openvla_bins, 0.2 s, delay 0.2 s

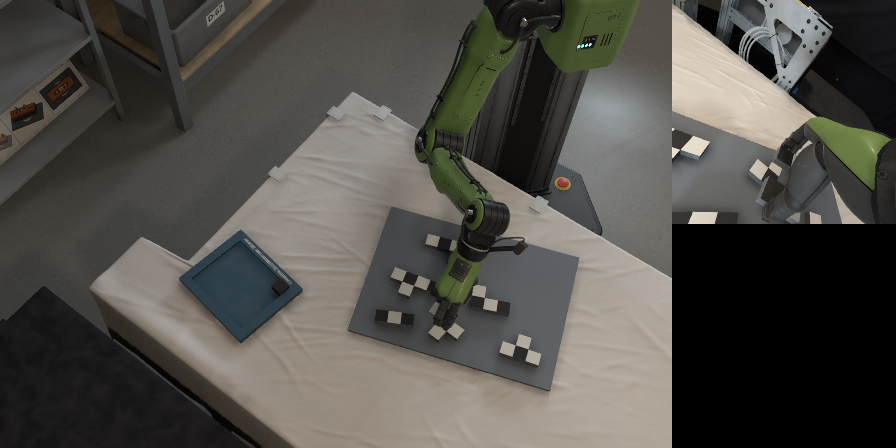R 247 169 1832, 0 52 86, -57 71 -43, 79, tips 15 1 125, 23 96 127, 6 94 125, -10 42 56. Base. Camera 1753, -1 -52 -86

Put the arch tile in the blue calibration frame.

128 128 128 128 128 128 171 128 128 128 128 128 128 128 128 128 128 128 128 155 127 110
